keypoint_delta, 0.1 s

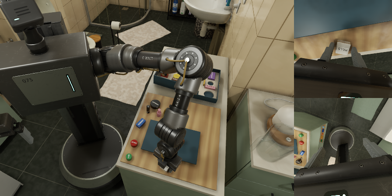R -424 537 262, 0 100 0, -96 0 -28, 110. L 87 838 308, 0 100 0, 77 0 -64, 49. Camera 868, 0 77 64, 100 0 0

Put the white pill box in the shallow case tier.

R500500500 L500500500470500525530500475
